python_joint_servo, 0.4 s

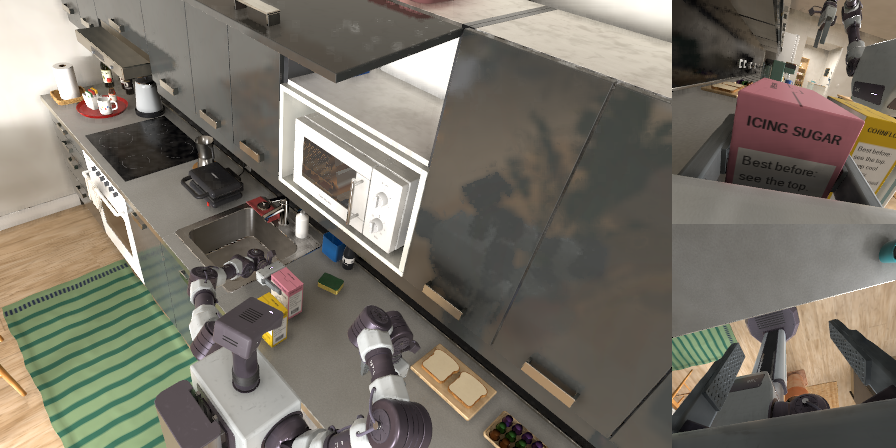R joints -12 146 61 117 -84 63 160, 328 -208 356, 0 0 -100, 0 -100 0, 104. L joints 49 67 -67 59 8 102 79, 478 382 132, 0 -99 14, -100 0 0, 70. Torso joints 700. Camera -297 -600 1459, 55 55 -63, 75 -66 9
right.servo_j([-0.211, 2.556, 1.059, 2.046, -1.463, 1.104, 2.788])
right.gripper.move(0.104)
left.servo_j([0.857, 1.166, -1.162, 1.031, 0.144, 1.785, 1.374])
left.gripper.move(0.070)
torso.move(0.700)

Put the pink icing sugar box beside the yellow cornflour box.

right.servo_j([-0.212, 2.555, 1.060, 2.048, -1.461, 1.103, 2.790])
left.servo_j([0.839, 1.153, -1.167, 1.013, 0.150, 1.794, 1.358])
left.gripper.move(0.086)
